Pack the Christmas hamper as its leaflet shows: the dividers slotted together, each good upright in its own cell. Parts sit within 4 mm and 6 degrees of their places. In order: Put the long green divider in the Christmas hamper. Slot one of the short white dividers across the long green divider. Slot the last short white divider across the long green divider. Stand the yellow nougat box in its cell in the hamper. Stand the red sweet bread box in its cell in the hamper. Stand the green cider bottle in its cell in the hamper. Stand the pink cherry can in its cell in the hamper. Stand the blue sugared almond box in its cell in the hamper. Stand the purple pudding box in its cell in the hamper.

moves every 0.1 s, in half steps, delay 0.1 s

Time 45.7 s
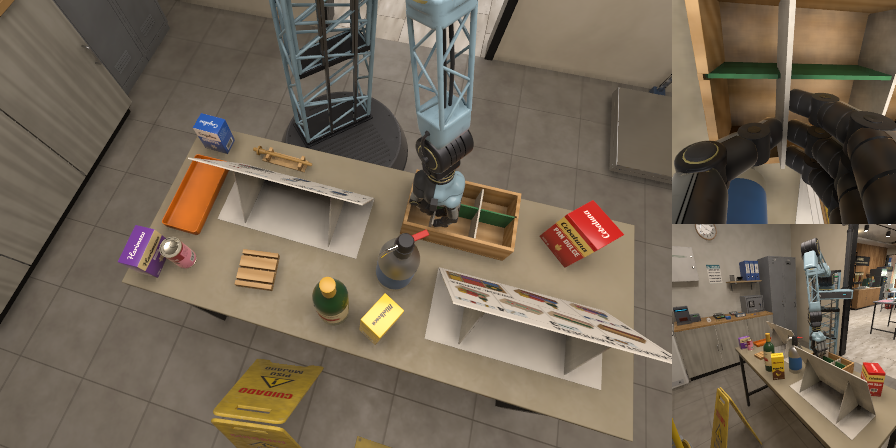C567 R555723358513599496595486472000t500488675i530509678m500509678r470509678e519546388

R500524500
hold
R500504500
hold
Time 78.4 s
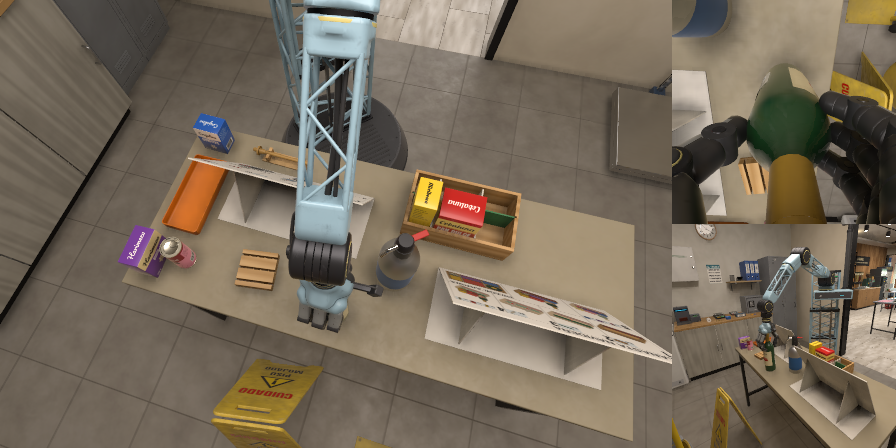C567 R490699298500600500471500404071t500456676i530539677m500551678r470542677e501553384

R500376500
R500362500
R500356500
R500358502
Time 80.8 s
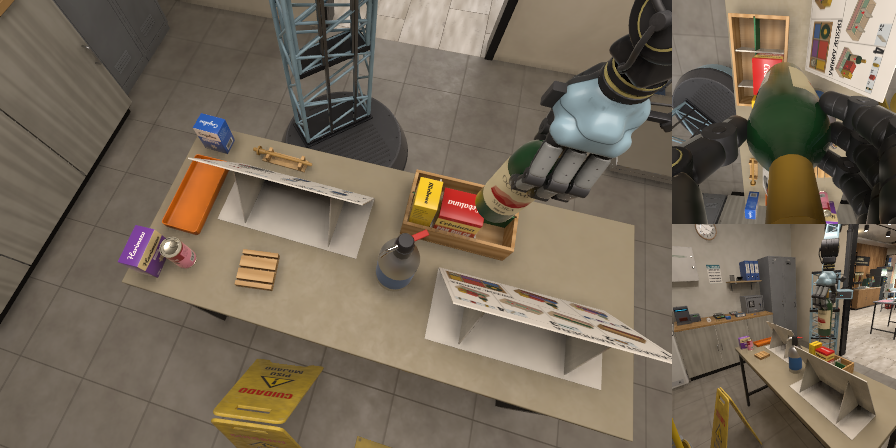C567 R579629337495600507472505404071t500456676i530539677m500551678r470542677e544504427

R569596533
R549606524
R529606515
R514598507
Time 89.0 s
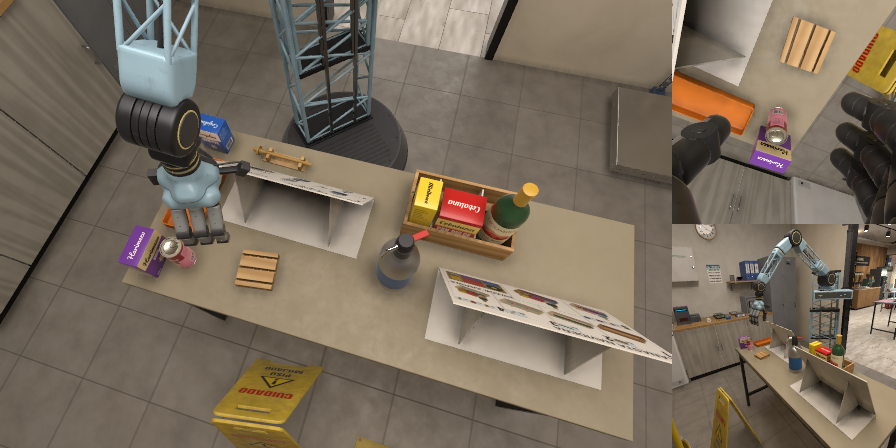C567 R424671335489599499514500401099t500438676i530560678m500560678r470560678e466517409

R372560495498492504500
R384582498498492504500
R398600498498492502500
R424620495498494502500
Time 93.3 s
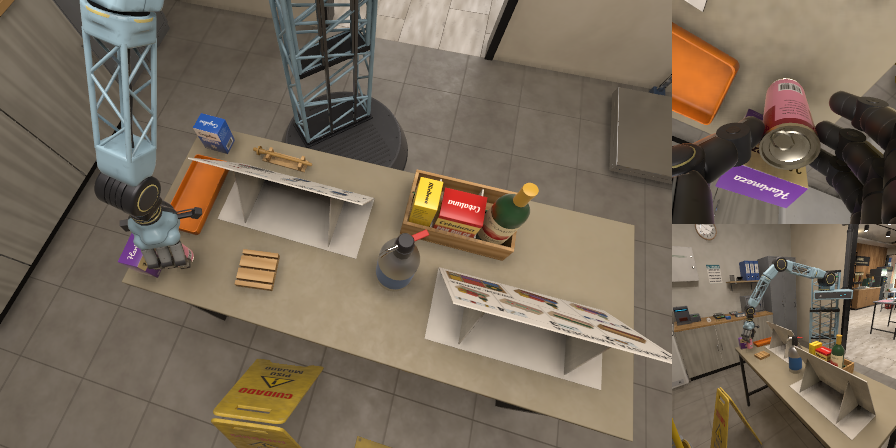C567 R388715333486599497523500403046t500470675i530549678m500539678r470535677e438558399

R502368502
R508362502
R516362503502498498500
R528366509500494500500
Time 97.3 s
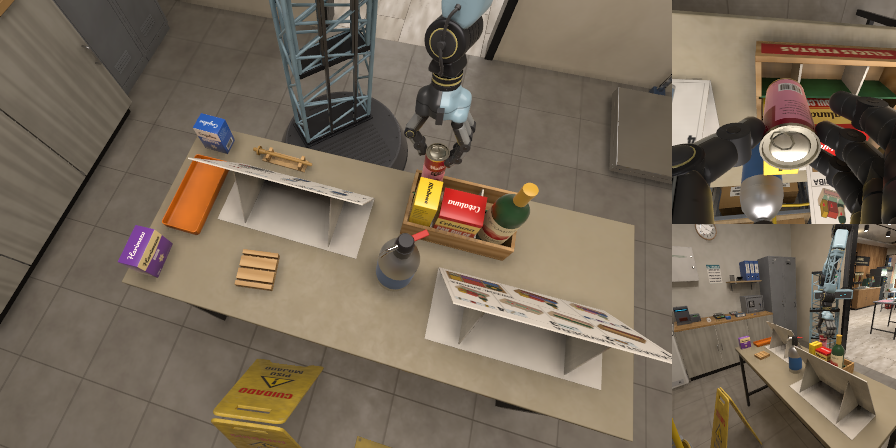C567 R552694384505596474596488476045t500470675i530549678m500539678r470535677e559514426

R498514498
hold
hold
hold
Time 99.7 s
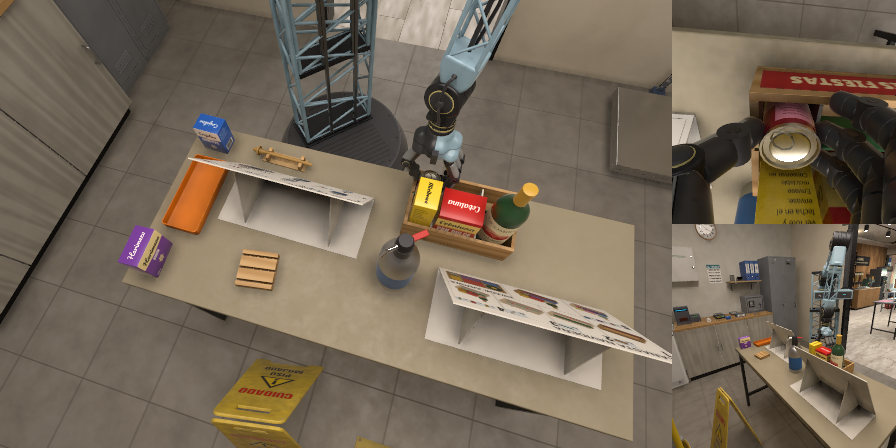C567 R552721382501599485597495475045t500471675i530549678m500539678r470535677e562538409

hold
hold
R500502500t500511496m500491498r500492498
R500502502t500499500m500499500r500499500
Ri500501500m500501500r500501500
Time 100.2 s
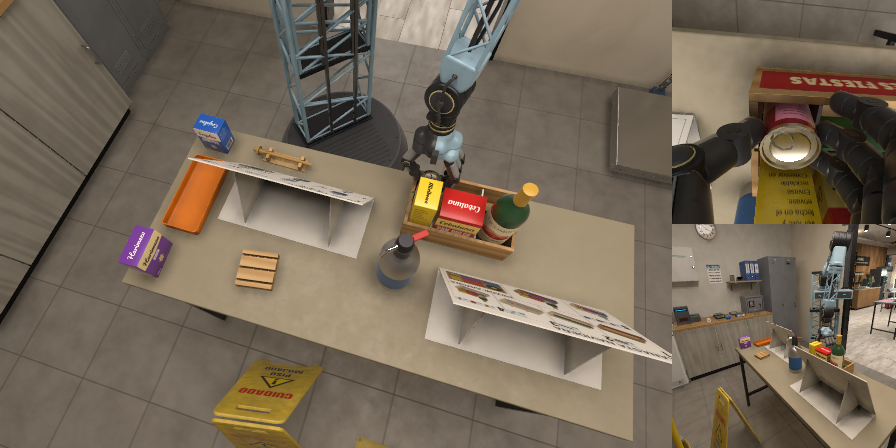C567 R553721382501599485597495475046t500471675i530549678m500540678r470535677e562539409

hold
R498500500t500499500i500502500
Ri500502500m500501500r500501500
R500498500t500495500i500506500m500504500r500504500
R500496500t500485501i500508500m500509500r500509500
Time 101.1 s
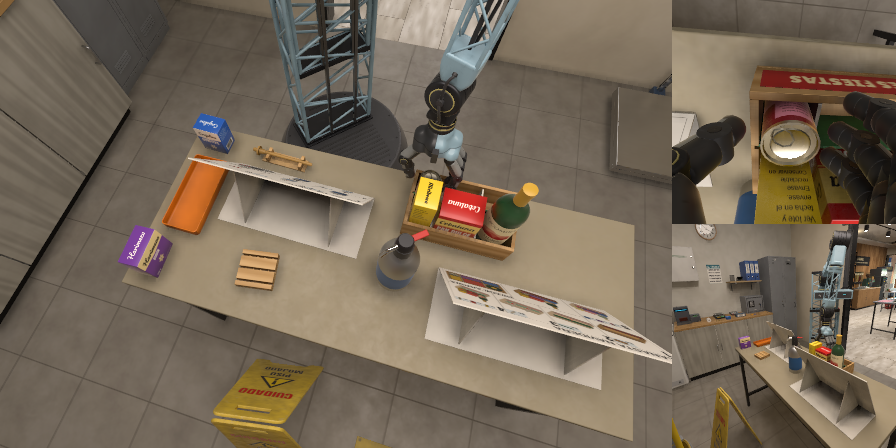C567 R553720383501599485597495475081t500450676i530563679m500554678r470551679e562537410

R500442500t500488500i500511500m500510500r500511500
R498418500i500507500m500506500r500507500
R486404505i500502500m500502500
R468406511i500499500m500499500
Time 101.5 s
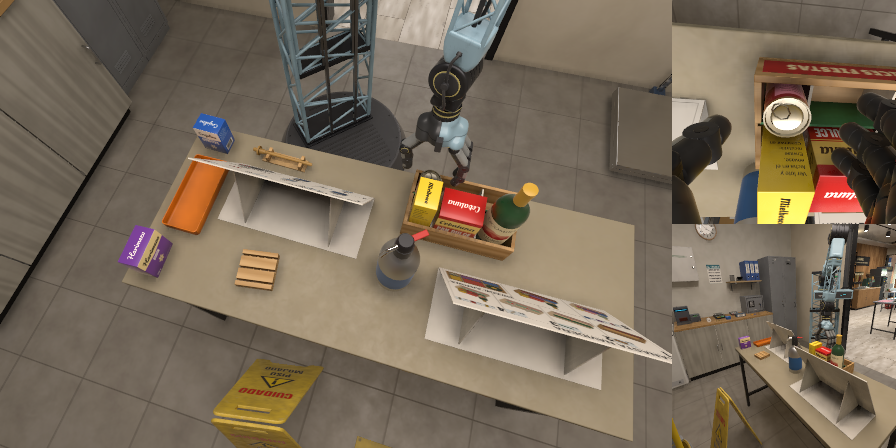C567 R552707383501599484597495475103t500437676i530575679m500564678r470562678e557527414

R429436523502502502500i500498500
R391470532i500497500
R369498539i500497500m500499500
R365508539502502502500t500499500i500497500
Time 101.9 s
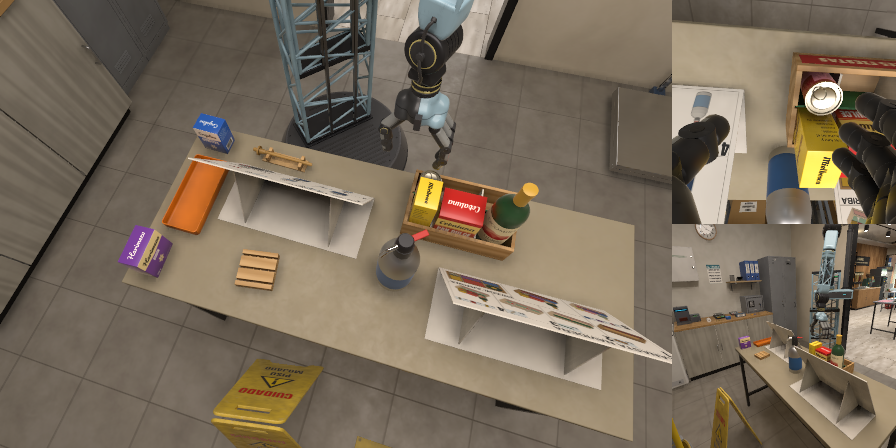C567 R536695388500599485597496475104t500436676i530572678m500563678r470562678e544513418

R367512541i500497500
R369512539502502502500i500497500
R367514541i500497500
R367514541502502502500i500497500
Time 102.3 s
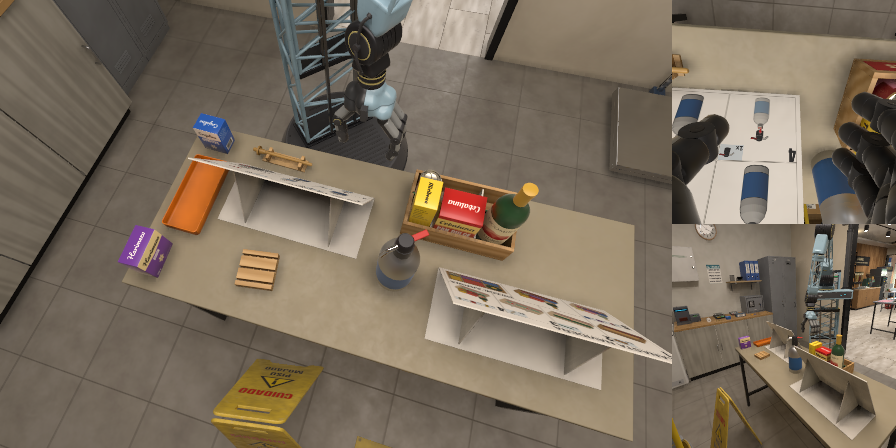C567 R508697396500599486596496474104t500436676i530569678m500563678r470562678e533515411

R371512541502502502500i500497500
R373510541502502502500i500497500
R373508541502502502500i500497500
R371508541i500497500
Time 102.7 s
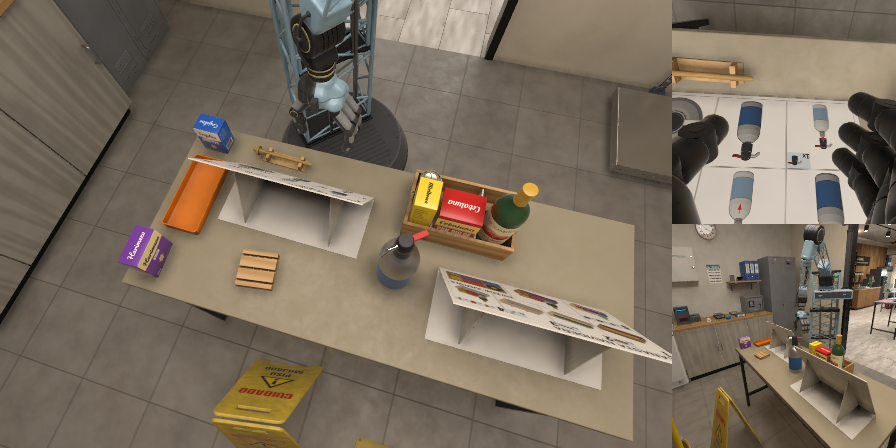C567 R481700405499599487596497473104t500435676i530566678m500563678r470562678e517520402

R371510541502502502500i500497500
R369512541
R367512539502502502500
R365510537
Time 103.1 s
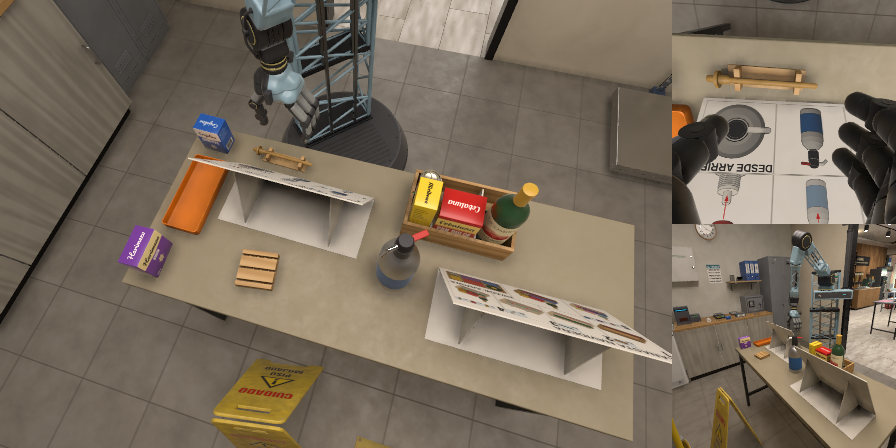C567 R454702413499599488596498472104t500435676i530563678m500563678r470562678e496526397

R367510537
R369510539502502502500
R371512541
R371512539
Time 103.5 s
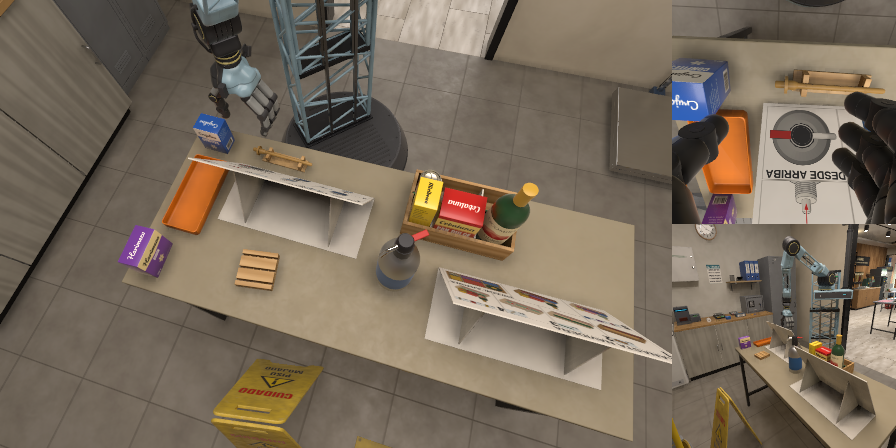C567 R427704421498599489596499471104t500435676i530563678m500563678r470562678e471531398

R373512539500502502500e409532517
R381516538502504502500
R417526527
R455534516
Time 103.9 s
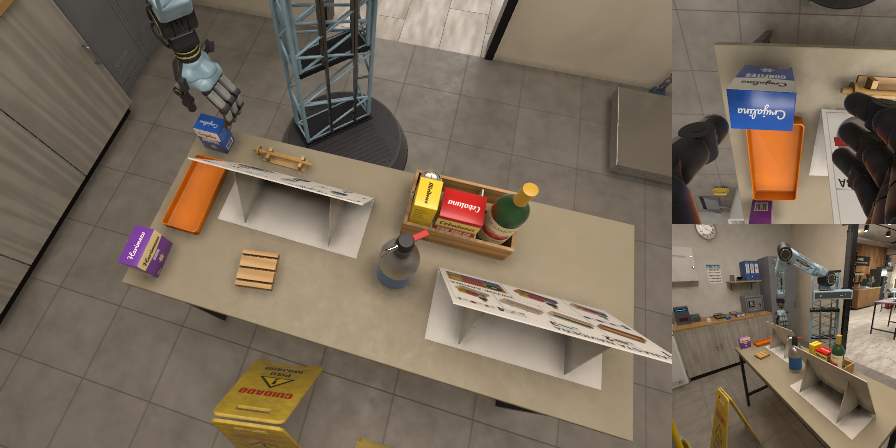C567 R401708429498599490595499470104t500435676i530563678m500563678r470562678e451537402

R484524505
hold
R502500500
hold
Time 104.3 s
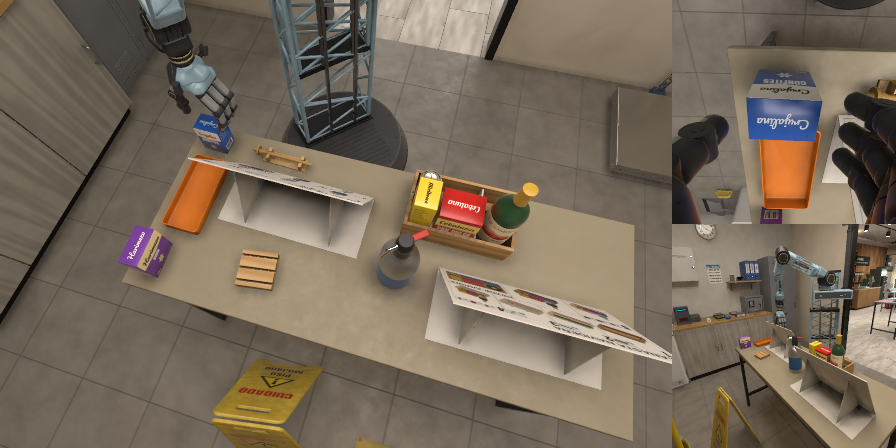C567 R398712430497599490595500469104t500435676i530563678m500563678r470562678e445543401

R500504500
R500520500
R500540502
R500548502
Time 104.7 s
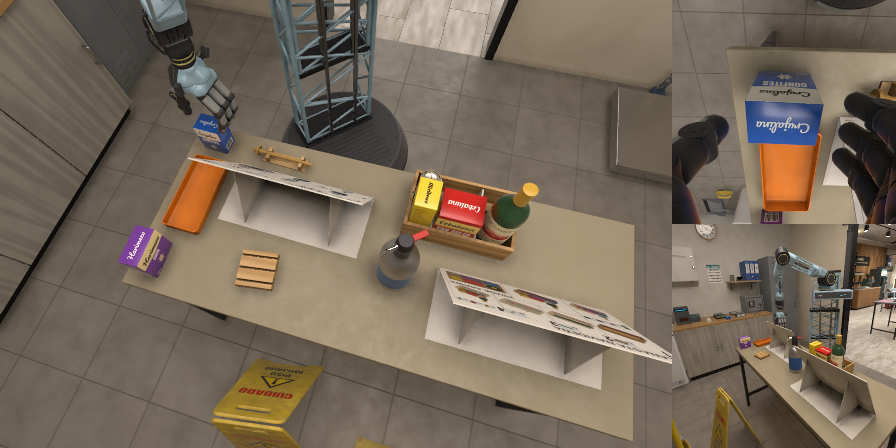C567 R398715430497599490595500469104t500435676i530563678m500563678r470562678e445544401

R498540500
R500522500
hold
hold
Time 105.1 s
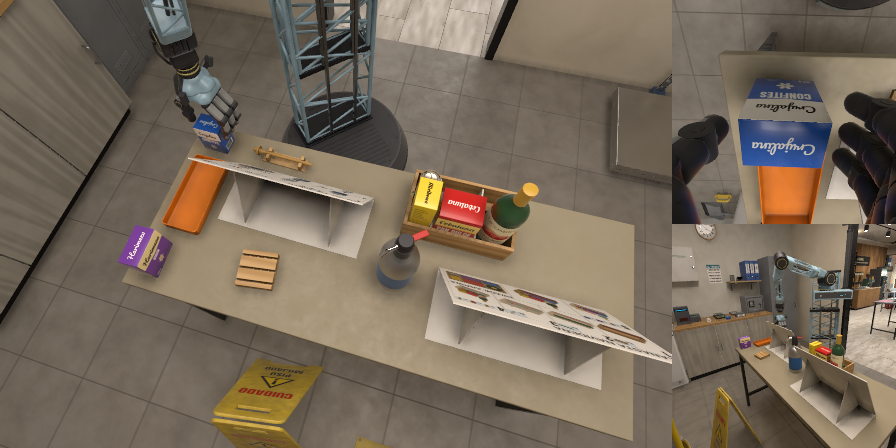C567 R398722431497599490595500469104t500435676i530563678m500563678r470562678e443553398

hold
Rt500512500m500489500r500489500
Rt500526500m500484500r500484500
Rm500484500r500484500
Rt500528496m500484499r500484499
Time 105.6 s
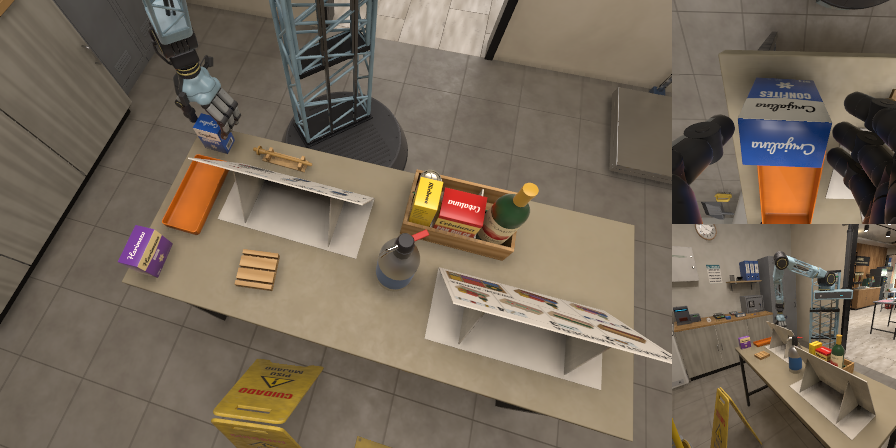C567 R398722430497599490595500469085t500446676i530563678m500554678r470553678e443553398

Rt500529493m500484499r500484499
Rt500529492r500484498
Rt500527493m500483498
Rm500482498r500482498
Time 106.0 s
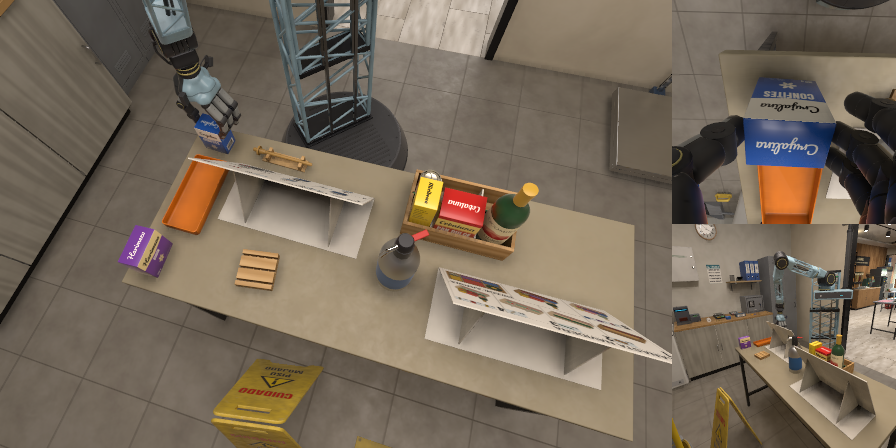C567 R398722431497599490595500469073t500456676i530563678m500552679r470551679e443553398

Rm500481498
Rt500524494
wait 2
R500482500
R500460500
R502424500500500502500
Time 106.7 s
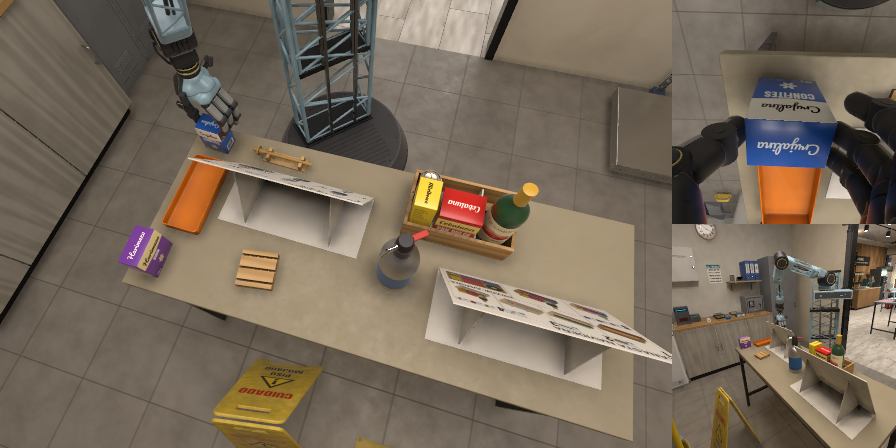C567 R398721430497599490595500469073t500456676i530563678m500552679r470552679e443552399

R504396498
R512380490
R521378481
R533378469
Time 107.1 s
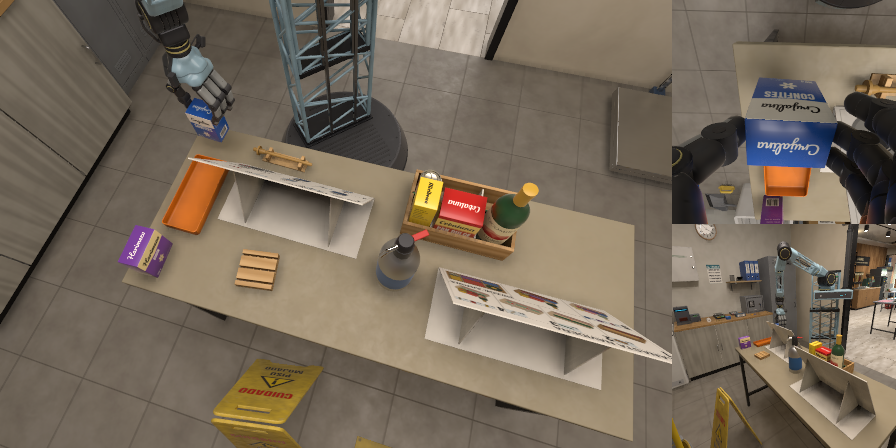C567 R399701429496599490595501469073t500456676i530563678m500552679r470551679e450532405

R546378456500500500500
R560392448498498500500
R572410441
R576428435
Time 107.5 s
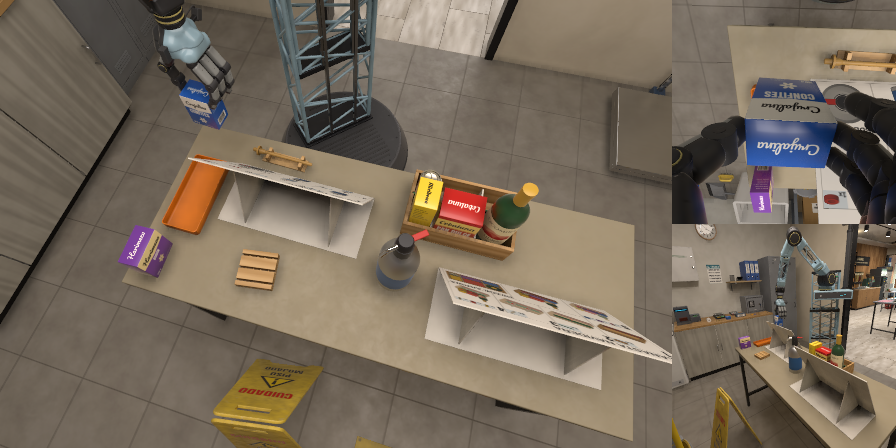C567 R408677421495599489595501470073t500456676i530563678m500552679r470551679e469509415

R578442433500500500500e595450532
R580452435e587460531
R582460435e587470525
R586466433500498500500
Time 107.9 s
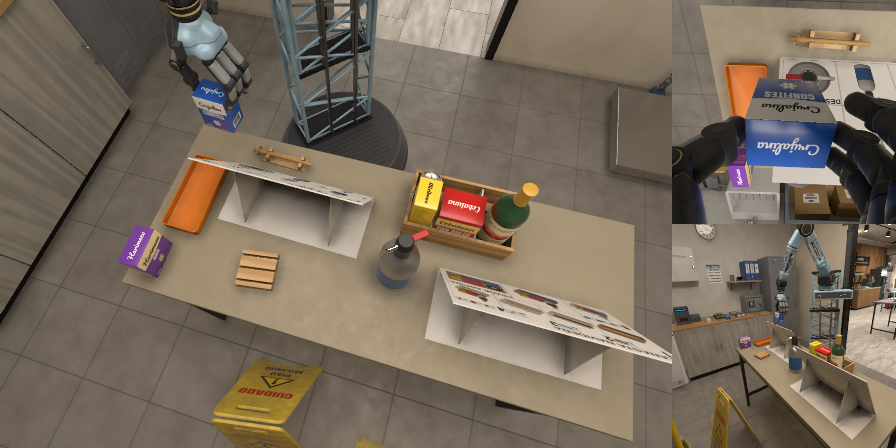C567 R425663407495599489595501470072t500456675i530563678m500552679r470551679e494497423

R589470433498498502500
R594474436
R596476440
R598478440498498500500
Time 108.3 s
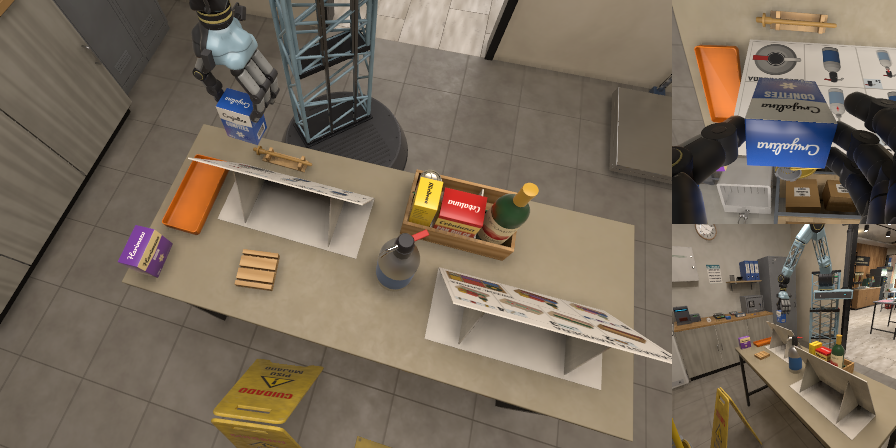C567 R442658394494599488596502471072t500456675i530563678m500552679r470551679e508495426

R602478442
R602478448498498500500
R604478452
R604478454498498502500
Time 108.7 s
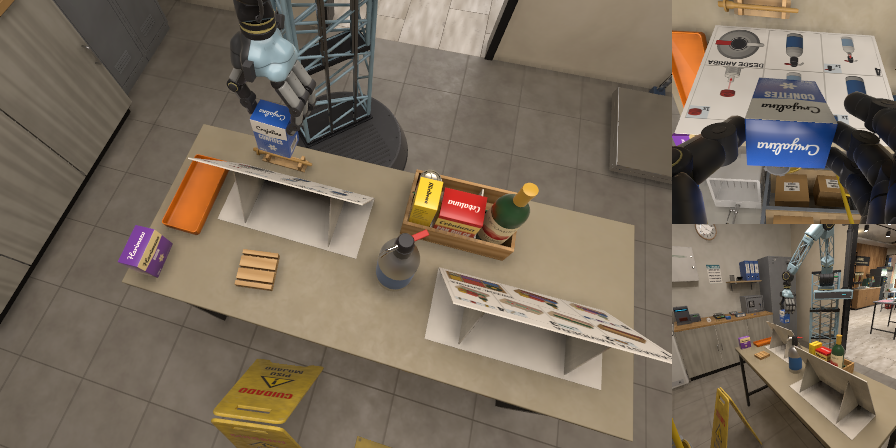C567 R463653383494599487596502472072t500456675i530563678m500552679r470551679e527494432

R606478456e576502541
R611480462
R611476466498500500500
R611474468
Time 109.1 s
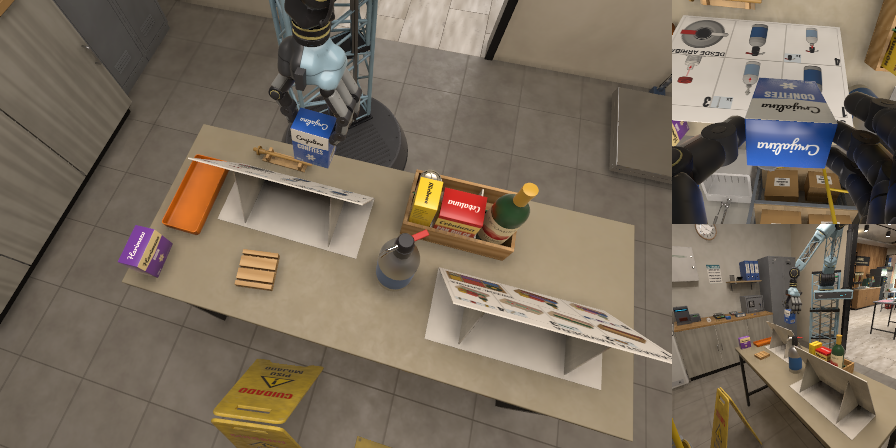C567 R485649374493599487596503472072t500456675i530563678m500552679r470551679e544495440

R611472472498498500500
R615472476
R621472477498498502500
R631474477e568516557
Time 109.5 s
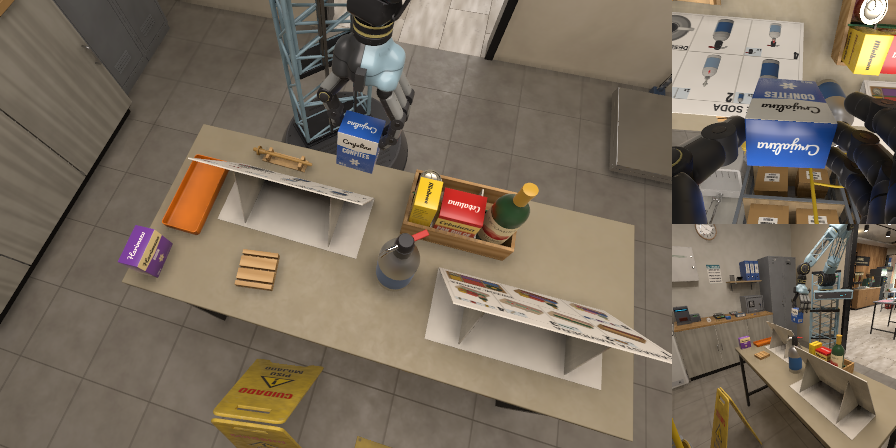C567 R509643367493599485596503473072t500456675i530563678m500552679r470551679e560497450

R637474483498498500500e564518560
R638474489498498500500e562520564
R640472495e562524566
R644474501498498500500e559524566
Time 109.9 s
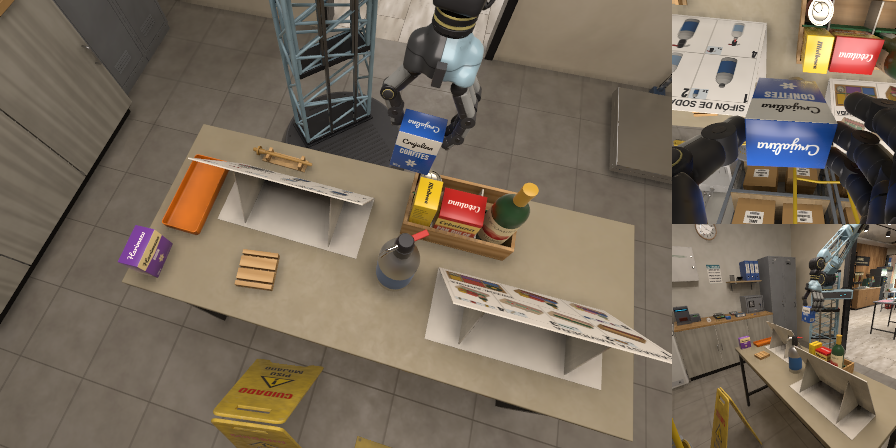C567 R536638364491598484596504473072t500456675i530563678m500552679r470551679e574502463

R642480507498498500500e556528562
R641488511498498500500e552532558
R639498515498498500500e550536552
R635518517e552544544
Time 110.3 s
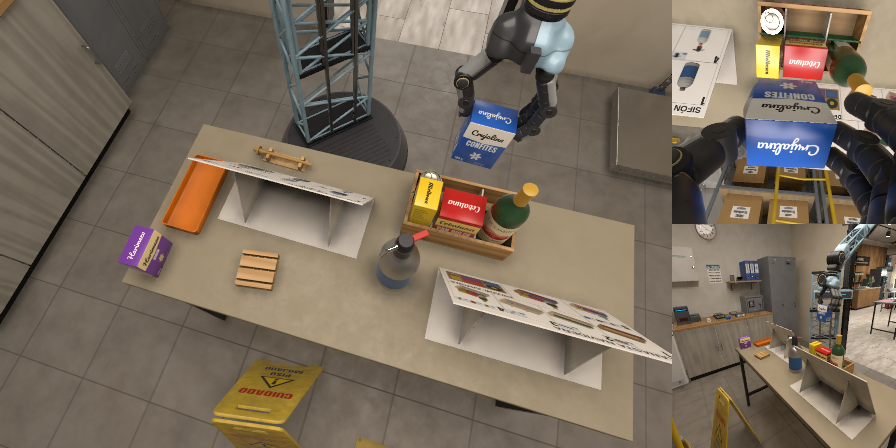C567 R566634365491598483597505474072t500456675i530563678m500552679r470551679e587508476

R625544519498498500500e551552532
R607576520e551560516
R583600517498500500500e548566500
R552620512e543566484
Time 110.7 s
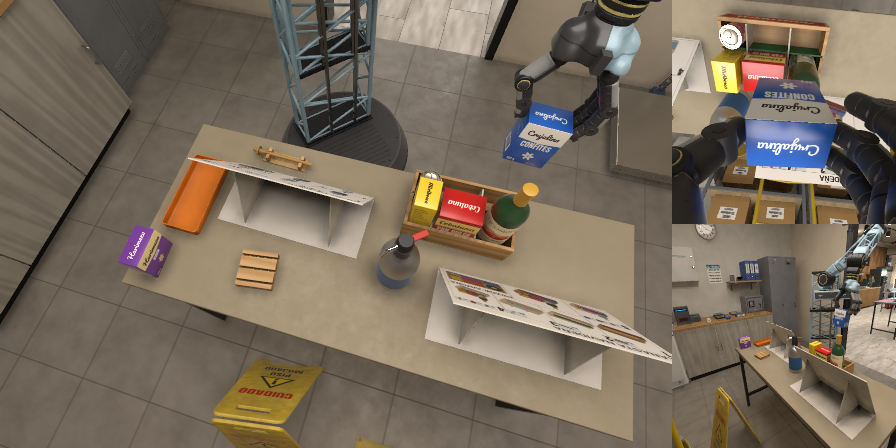C567 R593642369490598482597506475072t500456675i530563678m500552679r470551679e598520483

R528628507e537564473
R510622506e529560465
R502610504e521552463
R496596500e515546463
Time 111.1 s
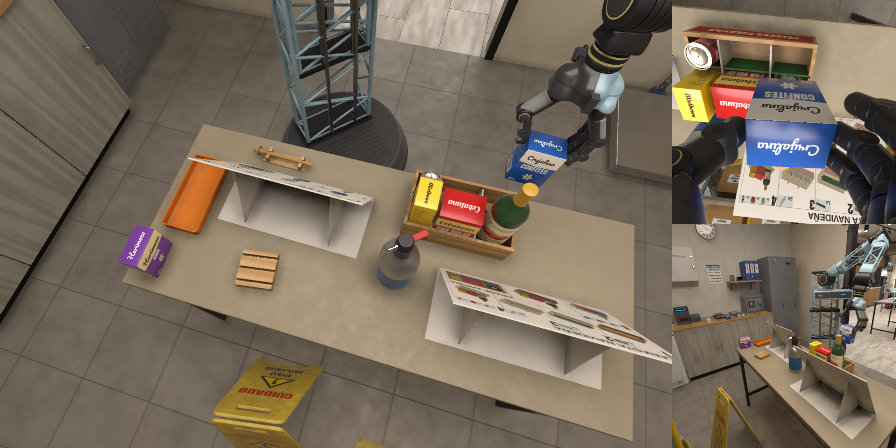C567 R601668371489598481597506475072t500456675i530563678m500552679r470551679e607534479

R496588498e513544463
R496584498e511544466
R498578502e511544470
R498564500e507536476
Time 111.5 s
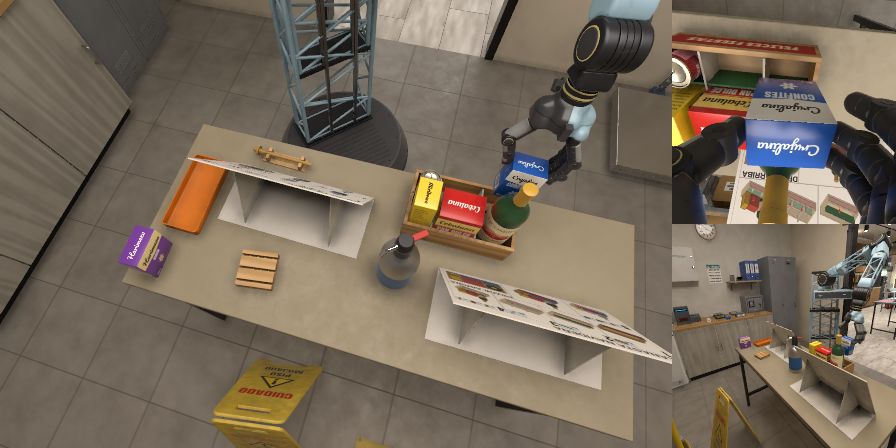C567 R601687371489598481597506475072t500456675i530563678m500552679r470551679e610545472

R498542500e503522482
R498520500
hold
hold
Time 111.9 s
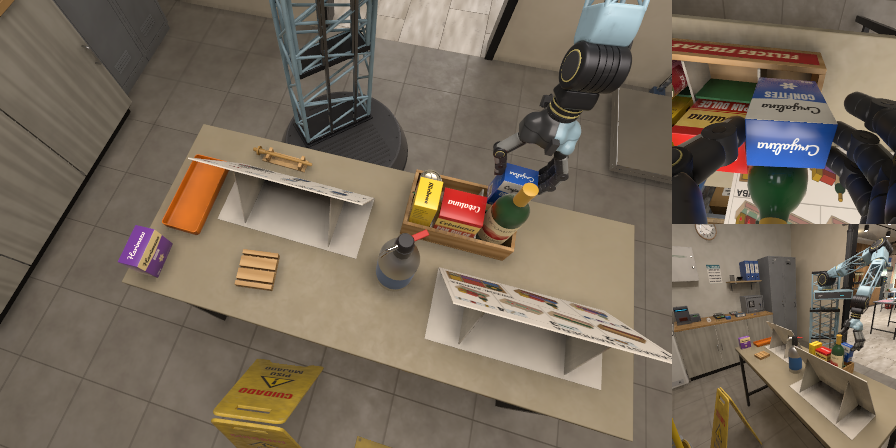C567 R601697371489598481597506475072t500456675i530563678m500552679r470551679e612551468

hold
hold
hold
R498498500
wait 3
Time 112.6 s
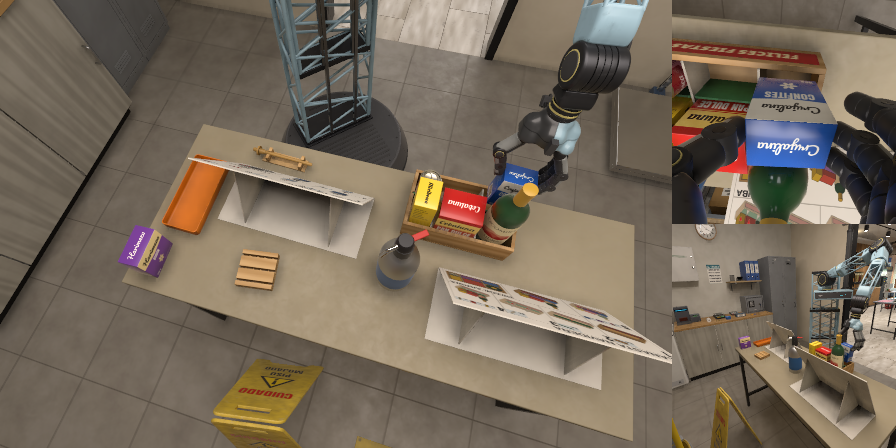C567 R601697371490598481597505475072t500456675i530563678m500552679r470551679e611550468

R498508500500498500500
R496516498500496500500
R496520498
R500516500
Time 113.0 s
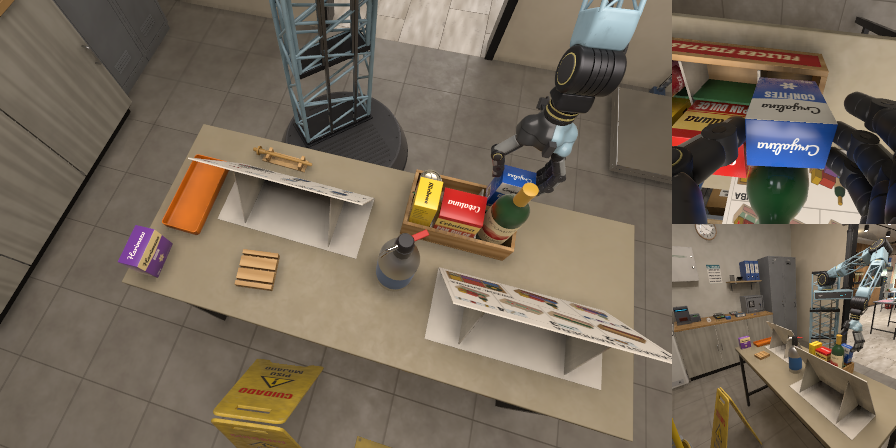C567 R600700370490598481597505476072t500456675i530563678m500552679r470551679e611551467

R506512504
R512510506
R510512504500500498500
R502516500
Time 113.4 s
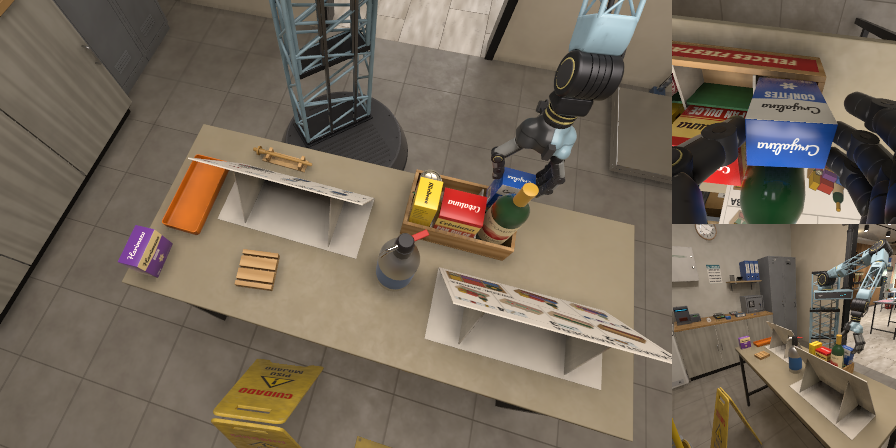C567 R602703371490598481597505477072t500456675i530563678m500552679r470551679e612553467

R492524494504500494500
R488534490508500488500
R483542487509500486500
R483546487510500488500
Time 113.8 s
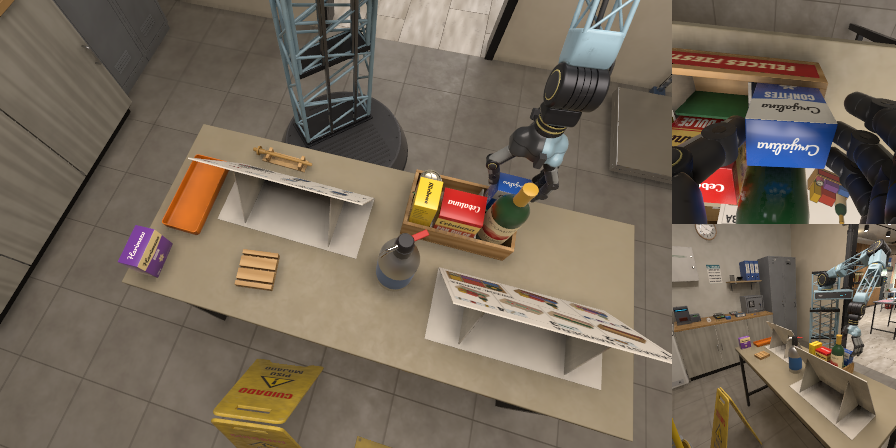C567 R600709370495599484597501476072t500456675i530563678m500552679r470551679e610554460

R490546494508498492500e474512435
R496538498
R498528500502500496500
R498520500
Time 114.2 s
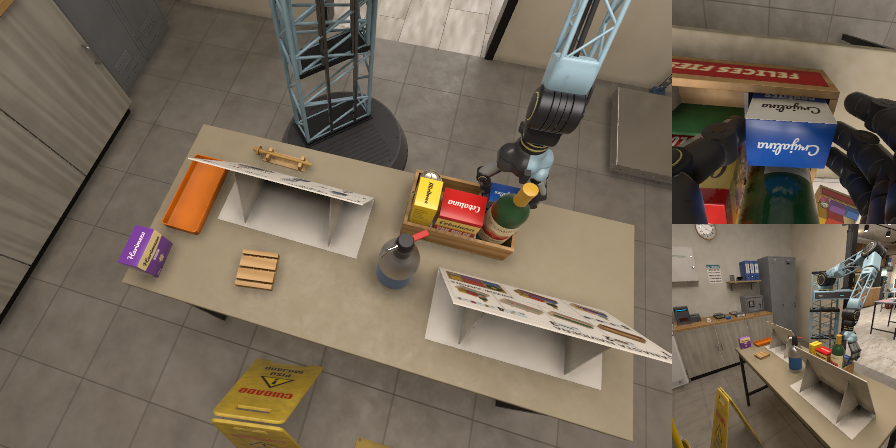C567 R599718369500599489597497477072t500456675i530563678m500552679r470551679e605557447

R500514500
R498508498
hold
hold
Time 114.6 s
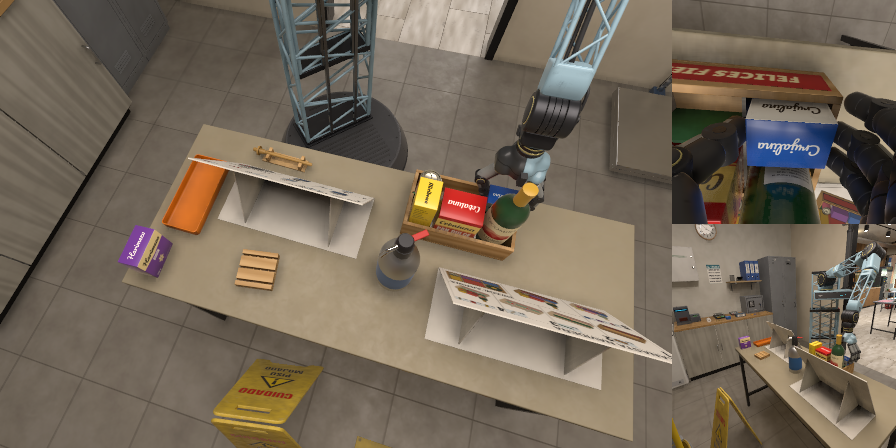C567 R599720369501599489597497477072t500457675i530563678m500553679r470552679e605559445

R500506500500500500500t500518496m500485499r500486499
Rt500506499m500495500r500495500
R498504500t500499500m500500501r500499500
R498502498i500501500m500501500r500501500
Rt500499500i500502500
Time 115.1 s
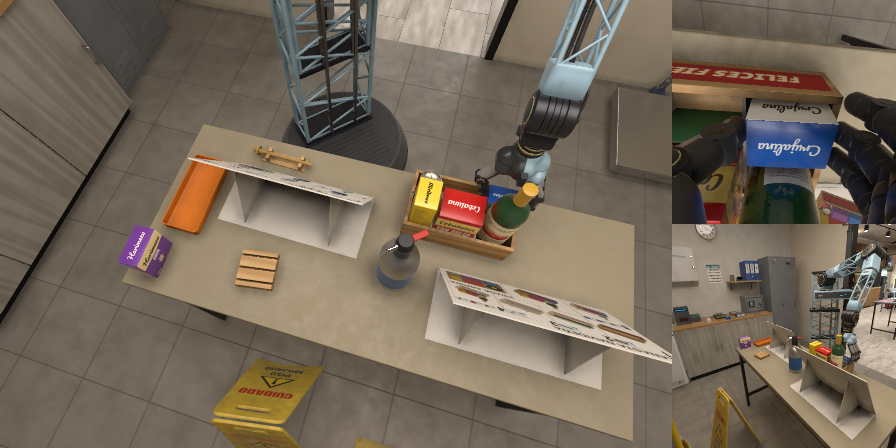C567 R599720369501599489597497477075t500456675i530563678m500554679r470553679e605559446

R498498500
Rt500497500i500504500m500502500r500502500
R500498500t500491500i500507500m500506500r500506500
R500496500t500483501i500510500m500511500r500511500
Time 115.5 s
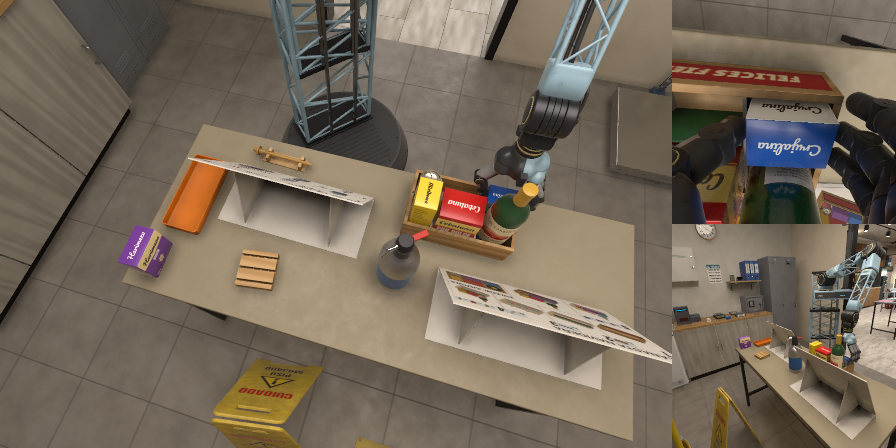C567 R599720369501599489597497477079t500454675i530565678m500556679r470555679e605559445

R500494500t500481501i500511500m500511500r500511500
R498482500t500483500i500511499m500510499r500510499
R498464500t500486499i500511499m500510499r500510499
R500430500t500488500i500510500m500510500r500509500
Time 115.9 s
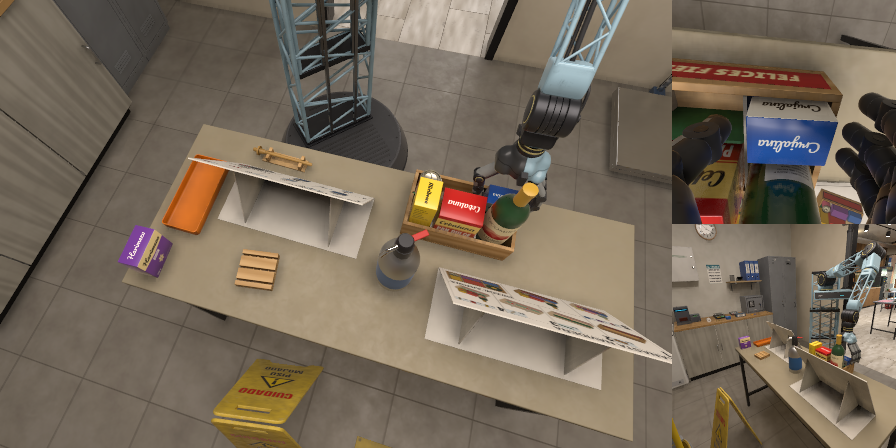C567 R599719369501599489597497477109t500436676i530578678m500568679r470567679e605558446

R502398500t500492500i500506500m500506500
R500376500i500501500m500501500r500501500
R492368500i500498500m500498500e484416551
R484364499500502502500i500497500m500497500r500498500e478416549
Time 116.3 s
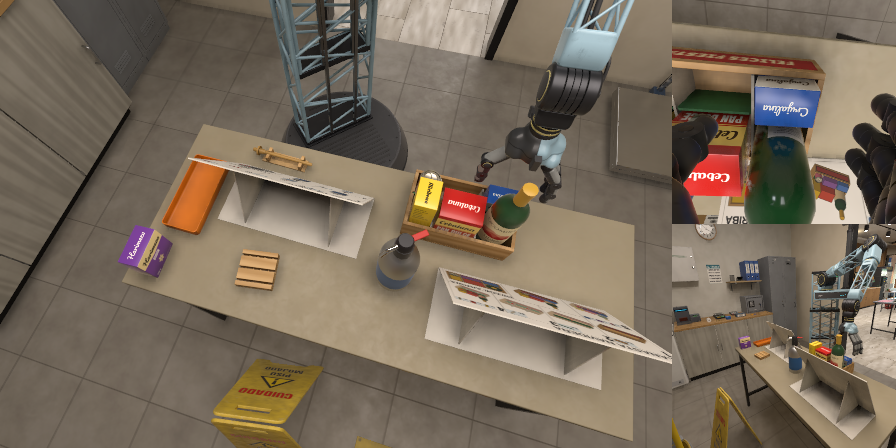C567 R599700368501599489597496477128t500425676i530587678m500577678r470576678e603545453

R472366495502506502500i500497500e474420545
R448380492502512502500e469430531
R423396487502516502500i500498500
R399418484502520502500i500498500
